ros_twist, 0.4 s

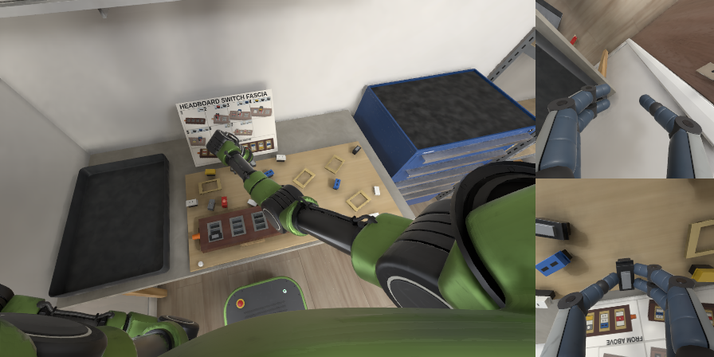R 639 -36 75, 13 2 -99, 8 100 3, 17, tips 0 -16 144, 12 19 146, -12 19 146. L 159 570 248, 2 24 -97, -75 64 14, 40, tips 0 29 146, 12 -28 147, -12 -28 147. Base. Head -14 59. Camera 100 -14 879, 50 -12 -86, -24 -97 0

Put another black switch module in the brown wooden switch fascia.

right_twist: {linear: {x: -0.127, y: 0.092, z: 0.061}, angular: {x: -0.02, y: 0.09, z: 1.00}}
right_gripper: {position: 0.002}
right_thumb: {thumb_x: 0.000, thumb_y: -0.003, thumb_z: 0.002}
right_index: {index_x: 0.000, index_y: 0.000, index_z: 0.000}
right_middle: {middle_x: 0.000, middle_y: 0.000, middle_z: 0.000}
left_twist: {linear: {x: 0.000, y: 0.000, z: 0.000}, angular: {x: 0.00, y: 0.00, z: 0.00}}
left_gripper: {position: 0.040}
left_thumb: {thumb_x: 0.000, thumb_y: 0.000, thumb_z: 0.000}
left_index: {index_x: 0.000, index_y: 0.000, index_z: 0.000}
left_middle: {middle_x: 0.000, middle_y: 0.000, middle_z: 0.000}
cmd_vel: {linear: {x: 0.000, y: 0.000}, angular: {z: 0.000}}
head: {pan: 0.00, tilt: 0.00}
